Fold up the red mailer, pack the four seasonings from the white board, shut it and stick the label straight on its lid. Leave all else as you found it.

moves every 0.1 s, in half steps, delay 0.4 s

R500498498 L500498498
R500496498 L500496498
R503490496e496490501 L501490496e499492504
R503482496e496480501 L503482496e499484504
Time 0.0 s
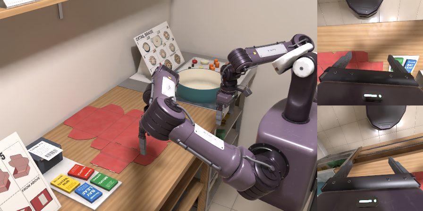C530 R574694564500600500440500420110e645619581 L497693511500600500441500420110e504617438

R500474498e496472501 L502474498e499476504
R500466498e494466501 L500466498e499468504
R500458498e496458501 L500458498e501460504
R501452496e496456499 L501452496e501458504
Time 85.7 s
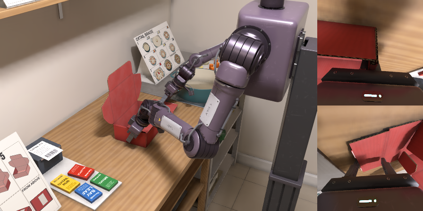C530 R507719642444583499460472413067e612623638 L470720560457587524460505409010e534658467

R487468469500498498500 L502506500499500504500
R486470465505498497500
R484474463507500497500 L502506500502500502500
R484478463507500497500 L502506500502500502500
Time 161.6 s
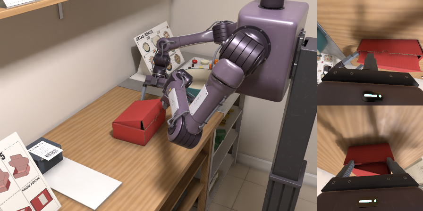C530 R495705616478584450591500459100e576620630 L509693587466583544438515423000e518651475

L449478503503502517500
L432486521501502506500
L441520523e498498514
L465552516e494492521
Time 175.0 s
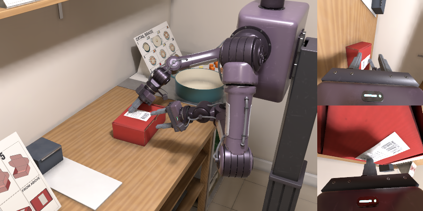C530 R469702593434570475536500407000e589638623 L497684544417541537463409517051e556657444

R517484493
R538482482
R555494475
R540510480
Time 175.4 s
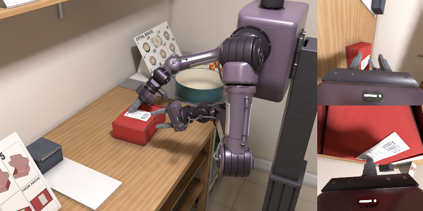C530 R470702593434571475536500407000e589638623 L497684544416540537463409517051e556657445

R515522492e504502499
R503518496
R500504498
R507494497
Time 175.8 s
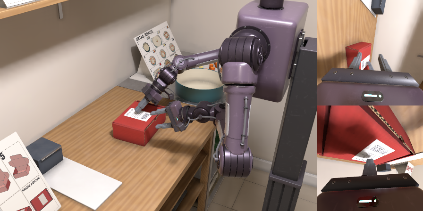C530 R478701589434571475536500407000e596638625 L497684544416540537463408516051e556657445

R515482492
R536480482
R553492474
R540512480
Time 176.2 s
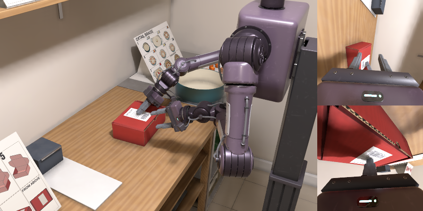C530 R479703589434571475536500407000e597638625 L497684544416540537463409517051e556657445

R516526491
R503520496
R502504500500500500540
R507476507500502498540
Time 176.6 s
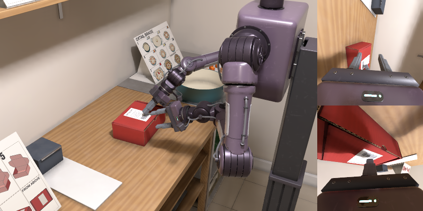C530 R488702585434571475536500407000e604638627 L498684544416540537463408516051e556657445

R513446520500508498540
R522446538500518498540
R531472554500528498540
R536486565500532498540e540478517
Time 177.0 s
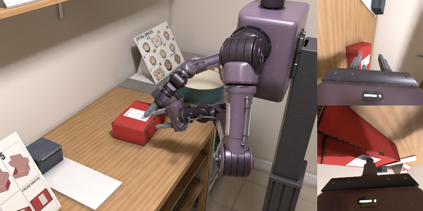C530 R488703585434571475536500407000e605638626 L497684544416540537463409516051e556657445

R537490569500532498540
R537492569500532498529
R537492569500532498500
R537492571500532498500
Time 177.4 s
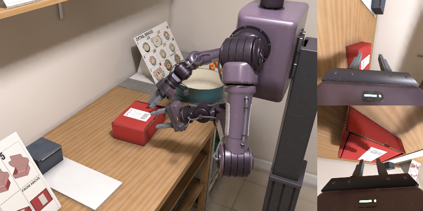C530 R493694595432572486520500402044e611634630 L497684544416540537463408517051e556657445

R539492569500532498500
R541492568500532498500
R541490568500532498500
R541492568500532498500e521472510
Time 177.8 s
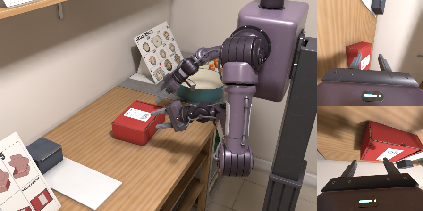C530 R501692611431573503495499400080e620629634 L497684544416540537463409517051e556657445

R536492563500532498500
R522494538500520498500
hold
hold
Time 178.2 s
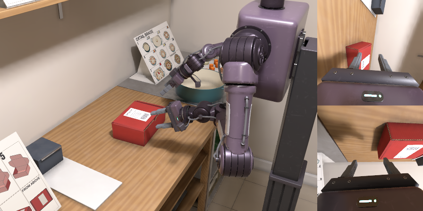C530 R510691628435574520470499405080e628624635 L497684544416540537463409517051e556657445

hold
hold
hold
R501498496
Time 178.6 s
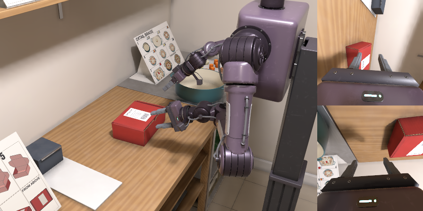C530 R514690635439575527459499409080e630620637 L497684544416540537463409517051e556657445

R501496494
hold
hold
hold
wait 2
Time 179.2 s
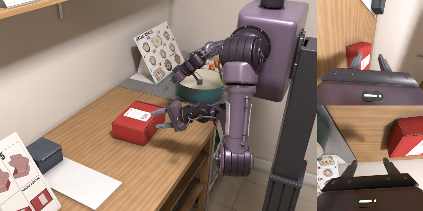C530 R513690634439575527459500409080e630620637 L497684544416540537463409517051e556657445

hold
hold
hold
hold
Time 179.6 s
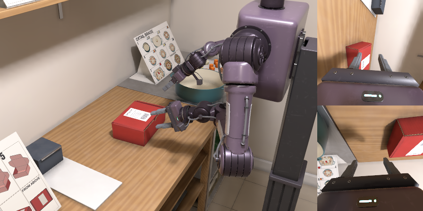C530 R513690635439575527459500409080e630620637 L497684544416540537463409517051e556657445

hold
hold
hold
hold
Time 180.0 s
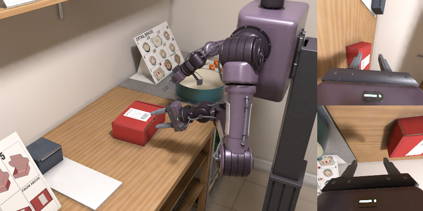C530 R513690635439575527459500409080e630620637 L497684544416540537463409517051e556657445

done
